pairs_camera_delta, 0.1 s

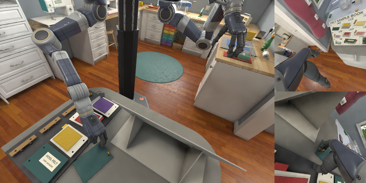R -191 223 579, -22 83 51, 78 47 -42, 56, tips 15 12 124, 24 82 125, 6 83 125, -10 40 66, -21 39 60. L 390 -198 570, -7 72 69, -21 -69 70, 96, tips 15 12 123, 21 -106 124, 4 -106 125, -13 -107 122, -28 -104 102. Base. Camera 597, 7 -72 -69

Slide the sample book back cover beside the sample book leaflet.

R: position x=+0 y=-1 z=-1 rotation rx=+0.1 ry=-0.1 rz=+0.0 grip=-1 thumb thumb_x=+0 thumb_y=-1 thumb_z=+0 index index_x=+1 index_y=+0 index_z=+0 middle middle_x=+1 middle_y=+0 middle_z=+0 ring ring_x=+0 ring_y=+0 ring_z=-1 little little_x=+1 little_y=+0 little_z=+0 | L: position x=+0 y=+0 z=+0 rotation rx=-0.1 ry=+0.0 rz=+0.0 | base forward=+0 left=+0 turn_left=+0.0
